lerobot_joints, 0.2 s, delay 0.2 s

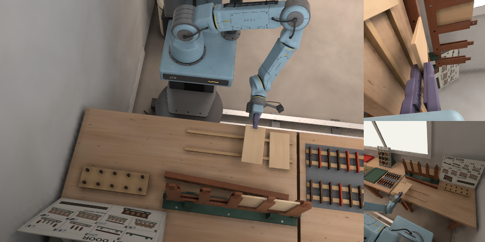R joints -91 69 -25 128 -125 77 -93, 382 320 69, 100 -5 -7, 7 0 100, 5. Torso joints 592. Base. Camera 939 123 1287, -40 -8 -91, -14 99 -2
{"j1.pos": -91.1, "j2.pos": 68.8, "j3.pos": -25.3, "j4.pos": 127.7, "j5.pos": -125.4, "j6.pos": 77.1, "j7.pos": -93.3, "grip.pos": 7, "t1.pos": 592.0, "forward.pos": 0.0, "left.pos": 0.0, "turn_left.pos": 0.0}

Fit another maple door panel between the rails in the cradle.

{"j1.pos": -91.7, "j2.pos": 68.4, "j3.pos": -25.2, "j4.pos": 128.1, "j5.pos": -124.9, "j6.pos": 77.3, "j7.pos": -93.6, "grip.pos": 0, "t1.pos": 592.0, "forward.pos": 0.0, "left.pos": 0.2, "turn_left.pos": 0.0}
